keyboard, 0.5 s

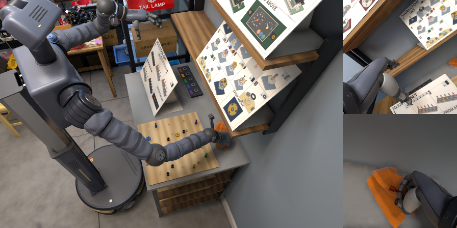R 286 1081 604, 1 93 36, 100 0 -2, 0, tips 18 36 106, 19 53 108, 7 44 68, -10 42 60, -21 40 54. L -110 591 919, 40 91 9, -89 41 -21, 96, tips 15 12 123, 21 -106 124, 4 -106 125, -13 -107 122, -28 -104 102. Base. Camera 1082, -1 81 58, 100 1 0

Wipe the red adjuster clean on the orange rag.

R> d7 s1 e4 thumb -1 1 0 index 0 -1 0 middle 0 0 -2 ring -1 0 -2 little 0 1 -1
